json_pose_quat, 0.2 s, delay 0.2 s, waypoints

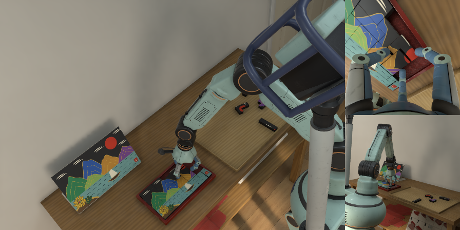R 434 276 43, 12 14 -98, 35 -93 -9, 63, tips 0 -39 147, 34 20 147, -34 20 147. Base. Camera -226 748 1221, 56 -40 -73, -69 -71 -13
{"arm": {"position": [0.434, 0.276, 0.043], "rotation": [0.057, -0.981, -0.174, -0.070], "gripper": 0.063, "thumb": [0.000, -0.039, 0.147], "index": [0.034, 0.020, 0.147], "middle": [-0.034, 0.020, 0.147]}, "base": [0.000, 0.000, 0.000]}

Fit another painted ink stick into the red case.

{"arm": {"position": [0.434, 0.272, 0.050], "index": [0.035, 0.020, 0.147], "middle": [-0.035, 0.020, 0.147]}}
